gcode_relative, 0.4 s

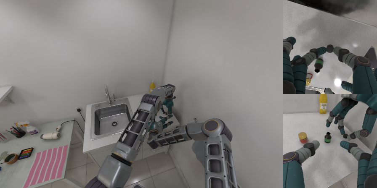R 774 250 97, 90 28 -34, 34 -93 13, 72, tips 0 -51 232, 37 161 210, 0 49 234, -37 164 207. L 932 199 58, 2 3 -100, -50 -87 -4, 22, tips 0 27 231, 37 -125 232, 0 -24 234, -37 -124 232. Camera 56 41 1056, 67 35 -65, 46 -89 0

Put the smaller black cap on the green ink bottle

T1 G91 G1 X0.7 Y0.0 Z-0.3 A0.0 B0.0 C0.0 S72.0
T2 G91 G1 X-19.9 Y30.9 Z40.4 A0.0 B0.0 C0.0 S7.7
